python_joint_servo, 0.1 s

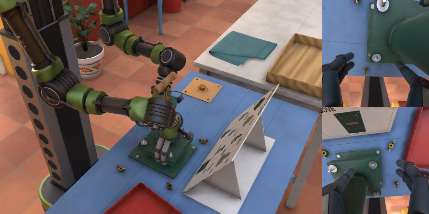R joints -11 13 84 39 -89 103, 538 -65 877, -1 -1 -100, 0 -100 1, 95, tips 0 -57 146, 12 55 147, -12 55 147. L joints -13 -6 105 42 -87 105, 418 62 871, 1 -6 -100, 1 -100 6, 95, tips 0 56 145, 12 -56 147, -12 -56 147. Torso joints 710. Base. Camera 953 -737 1737, -43 64 -64, 84 55 -1
right.servo_j([-0.188, 0.230, 1.468, 0.674, -1.556, 1.806])
right.gripper.move(0.095)
right.move_thumb(0.000, -0.057, 0.146)
right.move_index(0.012, 0.055, 0.147)
right.move_middle(-0.012, 0.055, 0.147)
left.servo_j([-0.223, -0.105, 1.829, 0.728, -1.520, 1.836])
left.gripper.move(0.095)
left.move_thumb(0.000, 0.056, 0.145)
left.move_index(0.012, -0.056, 0.147)
left.move_middle(-0.012, -0.056, 0.147)
torso.move(0.710)
base.move(0.000, 0.000, 0.000)

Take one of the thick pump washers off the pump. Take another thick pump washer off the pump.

right.servo_j([-0.196, 0.222, 1.447, 0.685, -1.520, 1.788])
right.gripper.move(0.075)
right.move_thumb(0.000, -0.046, 0.145)
right.move_index(0.012, 0.042, 0.145)
right.move_middle(-0.012, 0.043, 0.145)
left.servo_j([-0.239, -0.093, 1.803, 0.720, -1.505, 1.843])
left.gripper.move(0.075)
left.move_thumb(0.000, 0.044, 0.143)
left.move_index(0.012, -0.045, 0.146)
left.move_middle(-0.012, -0.045, 0.146)
